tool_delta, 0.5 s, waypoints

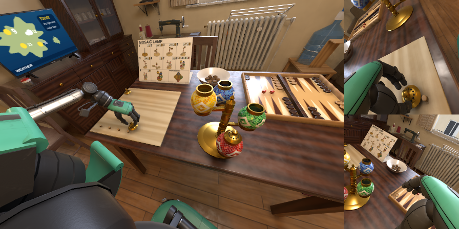R 433 127 133, -36 92 13, -12 -19 98, 96, tips 15 -12 123, 21 106 124, 4 106 125, -13 107 122, -28 104 102. L -259 423 373, 0 100 0, -100 0 -2, 30, tips 15 -24 125, 24 -69 125, 6 -69 126, -10 -40 66, -21 -39 59. Base. Head 35 37. Camera 474, -8 72 69, 99 11 0

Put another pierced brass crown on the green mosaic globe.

R500500500t500500500 L500500502500500500488t500493499i500504500m500506499r500500500l500500500 B500500500
